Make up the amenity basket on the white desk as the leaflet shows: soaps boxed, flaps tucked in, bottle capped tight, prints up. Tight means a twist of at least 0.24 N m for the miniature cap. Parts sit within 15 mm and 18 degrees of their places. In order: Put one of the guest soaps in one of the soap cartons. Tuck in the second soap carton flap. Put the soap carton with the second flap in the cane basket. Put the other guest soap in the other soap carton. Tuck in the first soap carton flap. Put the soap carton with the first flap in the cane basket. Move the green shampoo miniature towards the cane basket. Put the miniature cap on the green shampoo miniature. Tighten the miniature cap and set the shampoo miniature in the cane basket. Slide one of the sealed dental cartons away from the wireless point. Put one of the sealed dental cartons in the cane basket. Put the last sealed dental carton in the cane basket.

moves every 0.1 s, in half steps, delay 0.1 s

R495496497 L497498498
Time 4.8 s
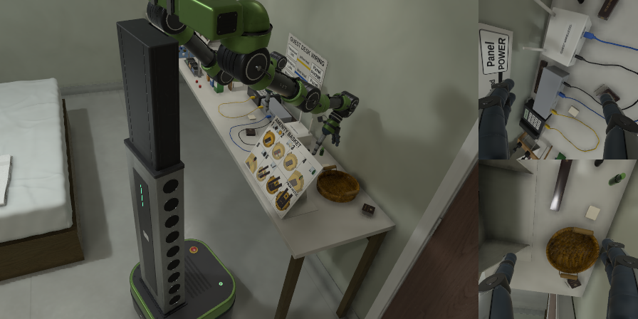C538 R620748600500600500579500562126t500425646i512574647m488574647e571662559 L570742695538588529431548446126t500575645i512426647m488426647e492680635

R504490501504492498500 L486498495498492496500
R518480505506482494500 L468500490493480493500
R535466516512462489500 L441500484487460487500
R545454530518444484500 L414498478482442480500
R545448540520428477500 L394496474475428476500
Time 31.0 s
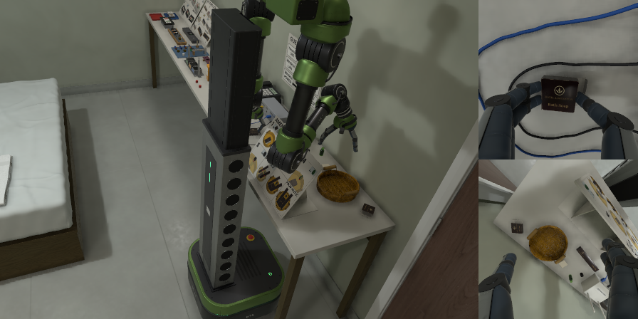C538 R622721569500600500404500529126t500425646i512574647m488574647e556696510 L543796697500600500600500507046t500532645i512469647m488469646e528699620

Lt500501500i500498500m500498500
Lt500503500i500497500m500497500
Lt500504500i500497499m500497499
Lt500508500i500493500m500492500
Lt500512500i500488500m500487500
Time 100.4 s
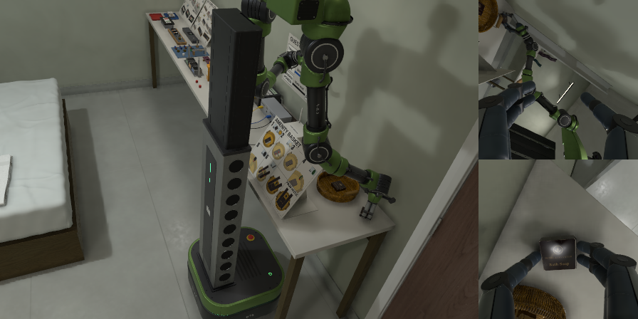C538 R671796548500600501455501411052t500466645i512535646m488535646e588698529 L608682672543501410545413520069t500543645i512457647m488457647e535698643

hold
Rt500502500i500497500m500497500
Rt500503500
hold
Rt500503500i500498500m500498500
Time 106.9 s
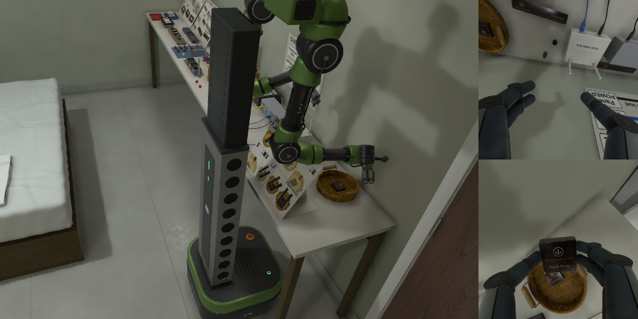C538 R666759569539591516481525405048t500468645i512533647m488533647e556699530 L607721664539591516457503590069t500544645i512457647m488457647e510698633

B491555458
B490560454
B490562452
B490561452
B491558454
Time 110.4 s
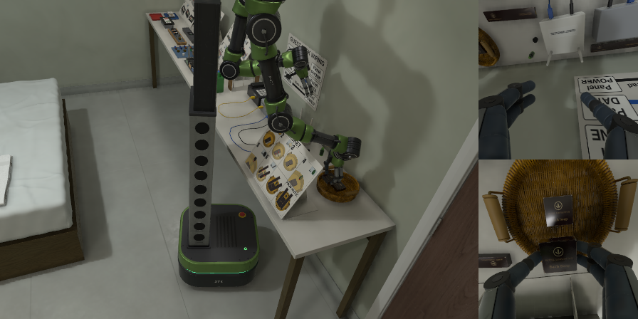C538 R631780585500600500536500407048t500468645i512533647m488533647e556695572 L606721689542591503485503599069t500544645i512457647m488457647e505698687

R500498498
hold
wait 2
R500512500
R502526500
R502544500
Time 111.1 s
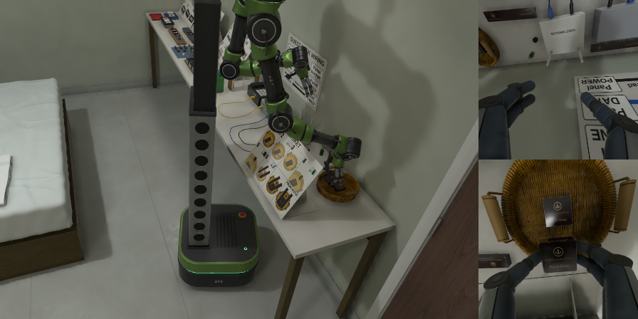C538 R631780585500600500536500407048t500468645i512533647m488533647e557695572 L606721689542591503485503599069t500544645i512457647m488457647e505698687

R502552500
R500554500
R500550500
R498540500
R498528500
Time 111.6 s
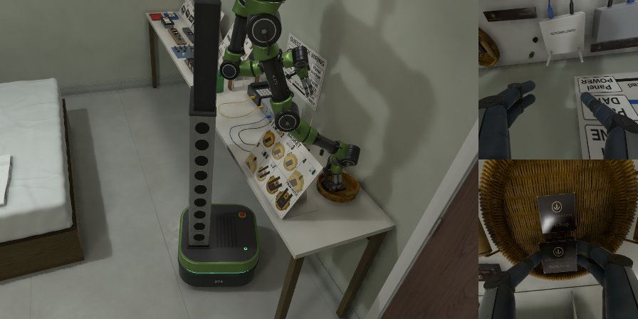C538 R632792585500600500536500407048t500468645i512533647m488533647e565692572 L606721689542591503485503599069t500544645i512457647m488457647e505698687

R498514500
Rt500509498i500493499m500492499
Rt500503500i500497500m500497500
Rt500499500i500501500m500501500
Rt500498500i500502500m500502500
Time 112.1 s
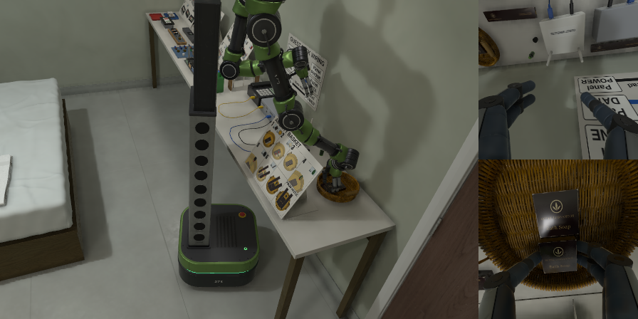C538 R632795585500600500536500407049t500467646i512534647m488534647e566691572 L605721689542591503485503599069t500544645i512457647m488457647e505698687

Rt500497500i500503500m500503500
Rt500496500i500504500m500504500
Rt500495500i500504500m500504500
Rt500496500
hold
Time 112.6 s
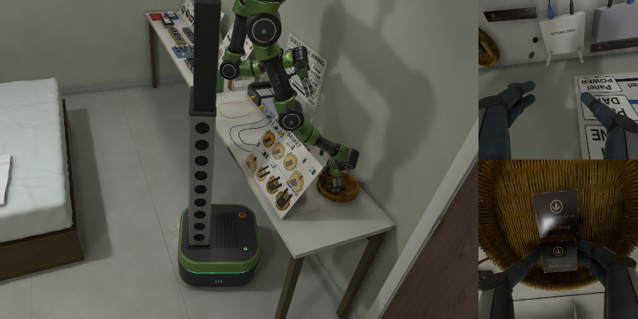C538 R632795585500600500536500407061t500461646i512539647m488539647e566691572 L606721689542591503485503599069t500544645i512457647m488457647e505698687

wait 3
R498480500 L510502488500502500500t500491500i500508500m500508500
R498456498500500498500 L524510476500504502500t500488500i500512500m500512500
R498424496500504494500 L540536460502512506500t500488500i500512500m500512500
R500400492502506486500 L552564450504522508500t500490500i500511500m500511500
R498386488504512474500 L556586444506530512500t500496499i500503499m500503499
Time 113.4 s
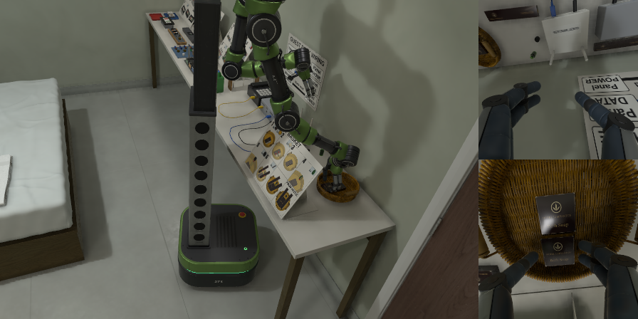C538 R632787585502600500535499406062t500460646i512539647m488539647e557695572 L610725685540592502489503599046t500532645i512468647m488468647e510699686

R496380486506518462500 L558596444506536512500t500498500i500503500m500503500
R494386486508524452500 L556600442504538512500t500498500i500502500m500502500
R494396488510526446500 L552602442502538512500t500494499i500505499m500505499
R494418490508522454500 L550604440502538512500t500499500i500501500m500501500
R494442492506516466500 L550606438502536512500t500495499i500504499m500504499
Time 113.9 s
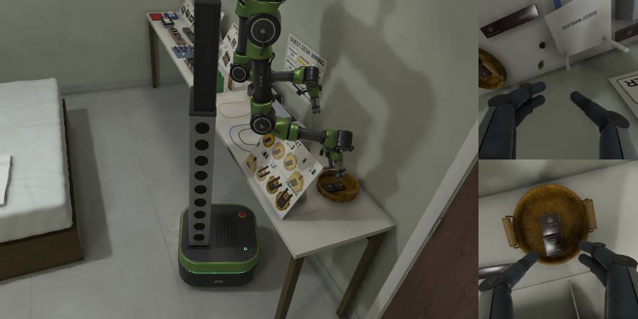C538 R633766582527596502523496403062t500460646i512539647m488539647e537699573 L621743674532595497512499599036t500526645i512473646m488473646e519699684

R498468496504510480500 L552608440502534510500t500502501i500500501m500500501
L554608442500530508500
L550608448500524506500
L542602456498516504500t500501500
L528582468
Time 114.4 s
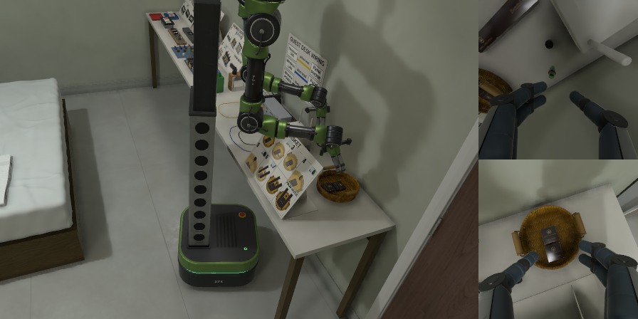C538 R633758581542591503515496401062t500460646i512539647m488539647e527699574 L632766662523597492534500594035t500526646i512474647m488474647e533698679

L514558482
L506530492
L500512498500500498500
hold
hold
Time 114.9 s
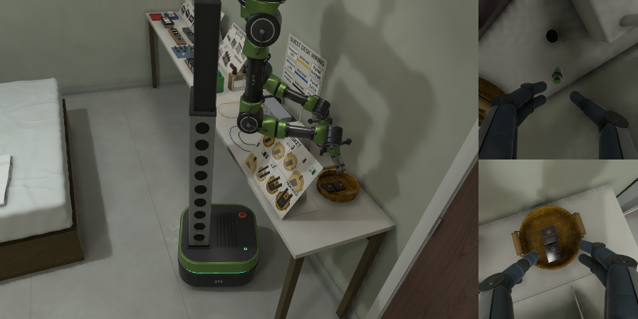C538 R633758581542591503515496401062t500460646i512539647m488539647e527699574 L636778658522597491538500593035t500527645i512474647m488474647e540697676

hold
L500514500
L502530500
L502548500
L500556500
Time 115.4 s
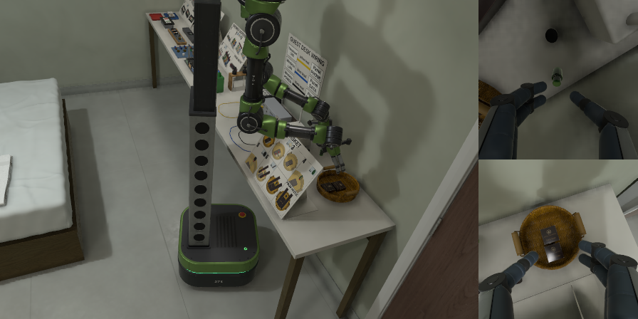C538 R633758581542591503515496401062t500460646i512539647m488539647e527699574 L637781657522597491538500593035t500527645i512474647m488474647e541697676

L498560500500502500500
L496556500
L496544500
L496528502
L498514502
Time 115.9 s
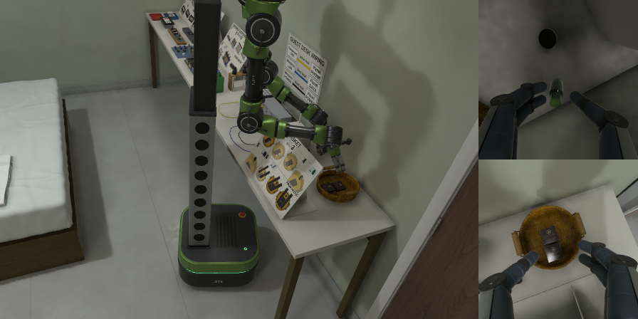C538 R633758581542591503515496401062t500460646i512539647m488539647e527699574 L637793657522597490539500592035t500527645i512474647m488474647e548695673

hold
hold
L498500500t500496500i500505499m500505499
Lt500495500i500506499m500506499
Li500506500m500505500
Lt500495500i500505500m500504500
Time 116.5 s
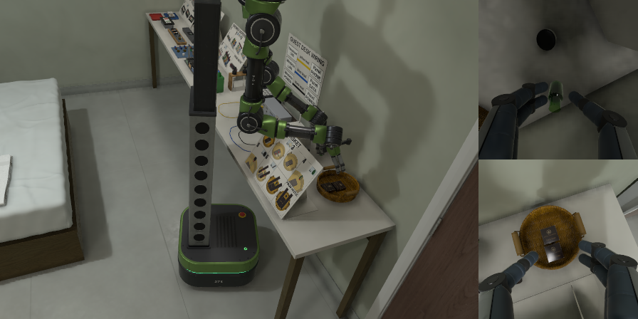C538 R633758581542591503515496401062t500460646i512539647m488539647e527699574 L637794657522597490539500592027t500523645i512479646m488479646e549694673

Lt500495500i500504500m500504500
Lt500495500i500505500m500505500
Lt500495500i500505500m500504500
Lt500495500i500505500m500505500
Lt500499500i500501500m500501500
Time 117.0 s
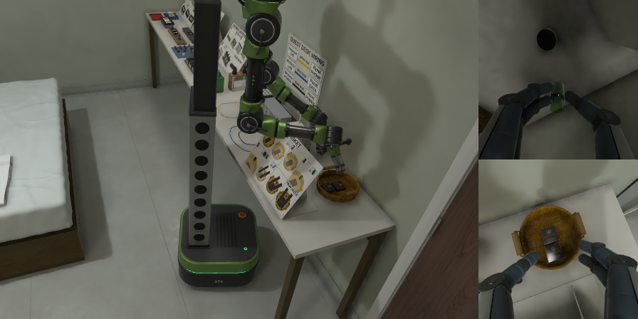C538 R633758581542591503515496401062t500460646i512539647m488539647e527699574 L637794657522597490539500592016t500517646i512484647m488483647e549694673

Lt500496498i500503499m500503499
Lt500494497i500505498m500505498
hold
Lt500493498i500506498m500506498
Lm500505498
